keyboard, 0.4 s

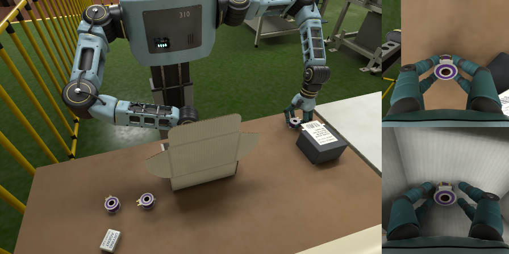R -14 668 454, 4 99 -13, 92 2 40, 47, tips 19 -32 131, 19 32 131, -19 33 131, -19 -33 131. L 428 672 697, -10 99 -10, 61 -2 -79, 15, tips 20 15 128, 19 -16 129, -19 -19 130, -19 20 130. Base. Camera 696, -2 70 71, 100 3 0

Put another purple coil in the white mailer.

R> a27 r65 w18 e3 L> a54 r40 s28 q9 x14 thumb 0 -1 0 index 0 1 -1 middle 0 3 -2 ring 0 -2 -1
